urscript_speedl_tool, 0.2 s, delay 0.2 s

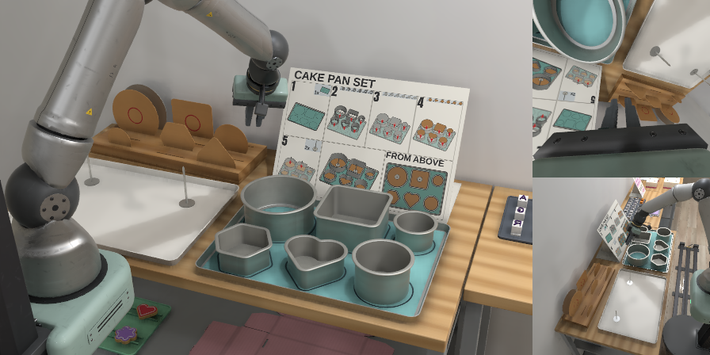R -50 680 1467, -18 88 45, -98 -15 -11, 12. Base. Camera 1736, -2 49 87, 100 3 0

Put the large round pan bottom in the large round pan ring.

speedl(in_tool([-0.082, 0.069, 0.045, -0.09, -0.09, -0.35]), a=5)
rq_move(226)
set_base([0.000, 0.000, 0.00])
